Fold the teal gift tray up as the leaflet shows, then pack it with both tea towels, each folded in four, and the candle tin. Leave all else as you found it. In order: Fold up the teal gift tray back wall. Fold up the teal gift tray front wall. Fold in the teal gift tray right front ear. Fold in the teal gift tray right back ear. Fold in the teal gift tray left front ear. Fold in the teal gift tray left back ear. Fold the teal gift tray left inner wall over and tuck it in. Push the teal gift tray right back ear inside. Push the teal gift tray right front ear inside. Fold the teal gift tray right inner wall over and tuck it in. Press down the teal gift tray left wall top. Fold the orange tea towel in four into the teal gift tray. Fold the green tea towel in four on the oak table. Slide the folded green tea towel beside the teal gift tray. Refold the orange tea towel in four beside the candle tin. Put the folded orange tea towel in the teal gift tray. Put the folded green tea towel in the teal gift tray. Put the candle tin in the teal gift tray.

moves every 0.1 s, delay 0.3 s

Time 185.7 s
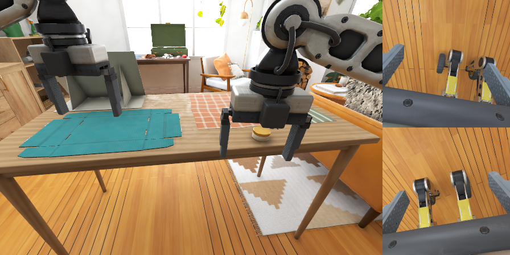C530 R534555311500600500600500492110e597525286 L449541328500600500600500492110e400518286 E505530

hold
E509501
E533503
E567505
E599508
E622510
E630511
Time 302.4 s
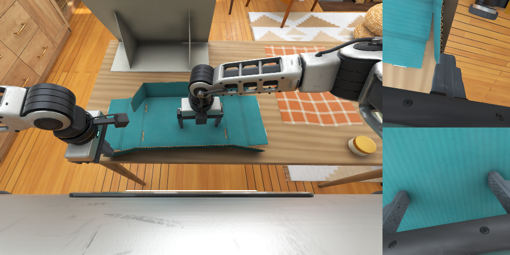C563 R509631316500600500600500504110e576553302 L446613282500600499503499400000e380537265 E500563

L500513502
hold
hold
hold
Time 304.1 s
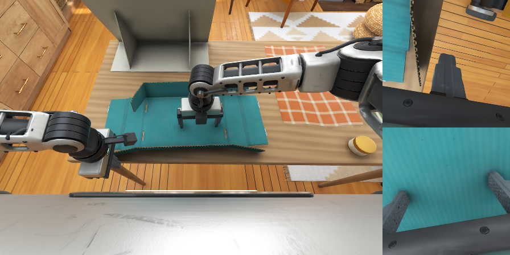C563 R509631316500600500600500504110e576553302 L448624279500600498503498400000e382542267 E500563

L499501528
L505502529
L511503528
L517502526
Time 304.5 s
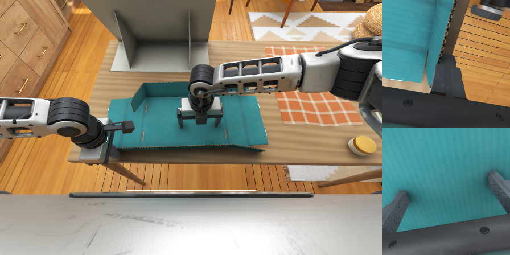C563 R509631316500600500600500504110e576553302 L445624288500600498503498400000e382541268 E500563

L522502524
L526502520e521504526
L527501516
L525501512
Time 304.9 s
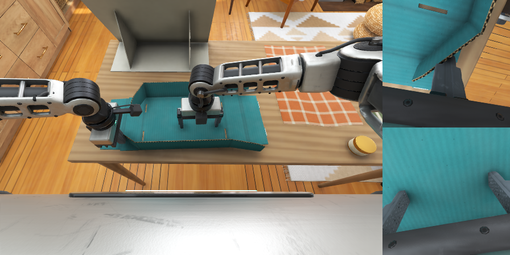C563 R509631316500600500600500504110e576553302 L449624299500600498503498400000e387542276 E500563

L522502509
L520502504
L520502499
L518502496
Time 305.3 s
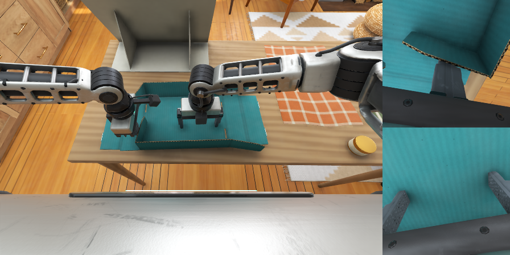C563 R509631316500600500600500504110e576553301 L460624306500600498503498400000e396544286 E500563

L516501493
L514501491
L512501492
L507501495
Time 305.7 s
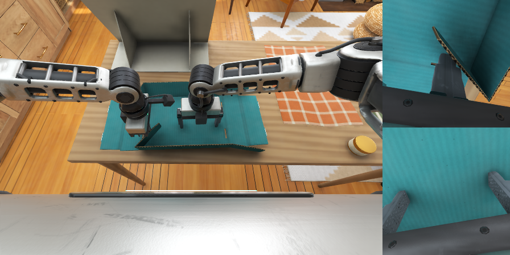C563 R509631316500600500600500504110e576553302 L468624305500600498503498400000e402546290 E500563

hold
hold
hold
L493501507
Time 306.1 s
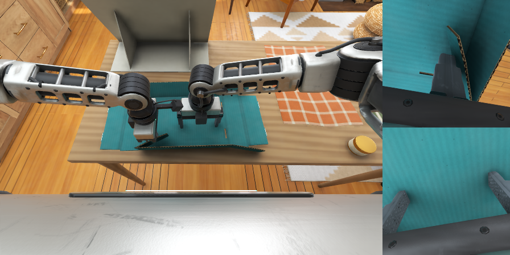C563 R509631316500600500600500504110e576553302 L473624302500600498503498400000e405548292 E500563

L486501512
L480501514
L476501512
L472501505
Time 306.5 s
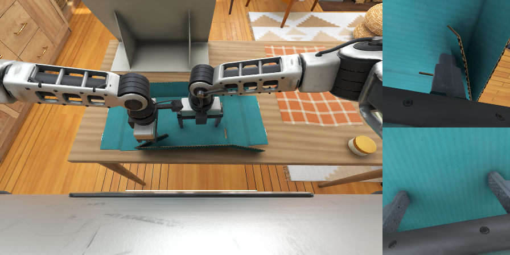C563 R509631316500600500600500504110e576553302 L472624302500600498503498400000e404548292 E500563

L470502497e478490483
L469502490
L469502486
L475502485
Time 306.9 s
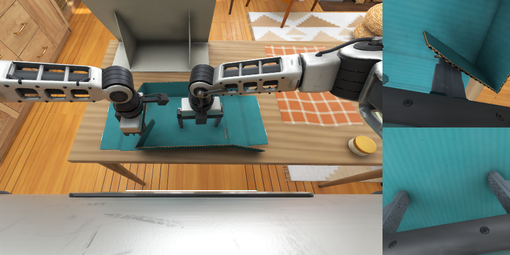C563 R509631316500600500600500504110e576553301 L462624306500600498503498400000e397545287 E500563

L483502486
L491502493
hold
L500501501
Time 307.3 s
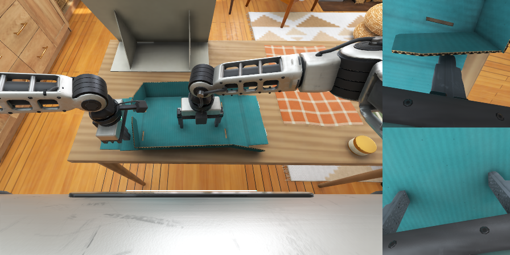C563 R509631316500600500600500504110e576553302 L450624300500600498503498400000e388542277 E500563

hold
R501518499 L500500502
R501511499 L499494503
R501501499 L498486504
R501485500 L497476505
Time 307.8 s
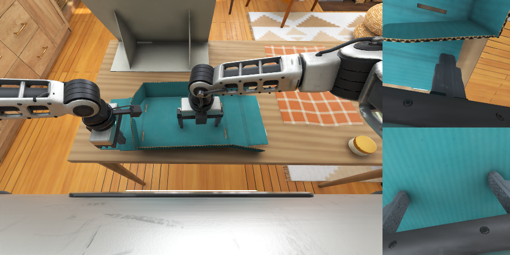C563 R509631316500600500600500504110e576553302 L448624298500600498503498400000e386541275 E500563

R503469501500500500485 L498468505
R511466508501500500500 L498466505
R520475516500500500482 L500470506500500500514
R526480521500500500500 L509481511
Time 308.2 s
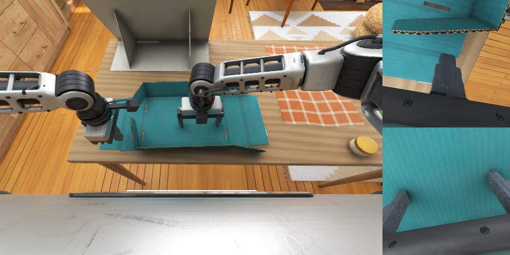C563 R510628315500600499600500504110e577552301 L447618298500600498503498400000e385538272 E500563

R529482523500500500483 L520492516499500500523
R529482524 L527499518e523500531
R529484525500500500480 L530501519500500500516
R529488526 L530501519
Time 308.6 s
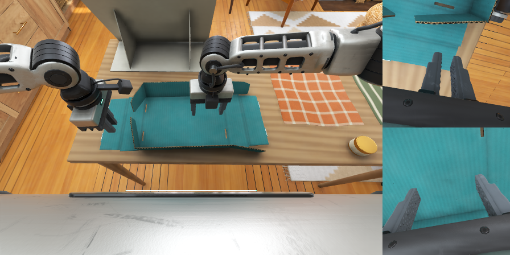C563 R517616321500600500600500504077e585544301 L448605302500600498503498400014e384534273 E500563

R528494528500500499479 L530501518500499500514
R527498530 L530502518
R527500531500500500481 L529505517501500500505
R527501532 L525513513
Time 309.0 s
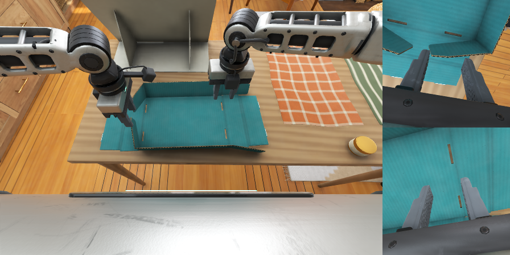C563 R530609331500600500600500504040e592539299 L460605310500600497503497400045e395535286 E500563

R525502533 L522522509500500500505
R519505535 L520527507
R513510534 L519529506
R508521524 L513532504
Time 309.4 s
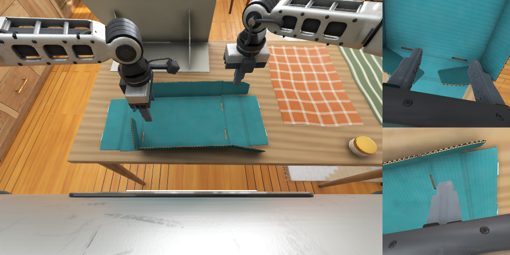C563 R542608345500600499600500504000e594538298 L473608317500600498503498400064e406538295 E500563

R503530512 L507532502e511515501
R501529503 L503527501e507510500
R500522499 L501519500
R500512499 L500510499
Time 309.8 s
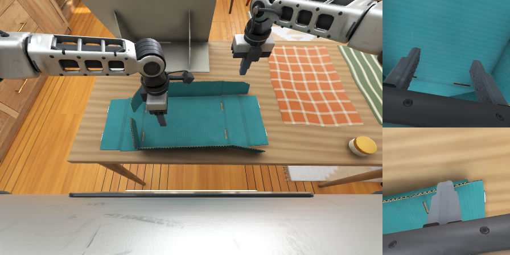C563 R548613358500600499600500504000e587541301 L480620319500600497503497400069e415545298 E500563

hold
hold
hold
hold
